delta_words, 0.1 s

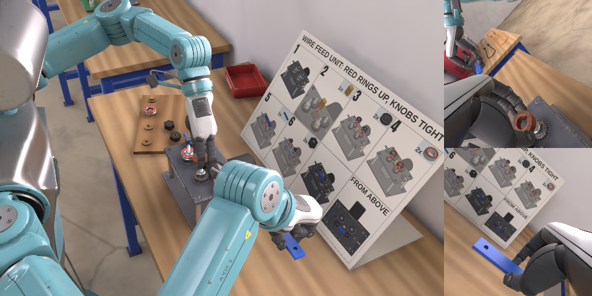R 125 582 441, -2 100 5, 90 0 43, 6, tips 15 33 124, 16 62 125, 7 45 63. L -36 611 684, 0 100 0, -36 0 93, 29, tips 15 -24 124, 24 -68 125, 6 -68 125. Base. Camera 773, 1 65 76, 100 -2 0

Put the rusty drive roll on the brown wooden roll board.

R right 0 tipaway 0 close 6t502518494i503483494m500500500 L left 6 up 18 away 28 ccw 2 close 15t501480495i499509498m500510497 B500500500
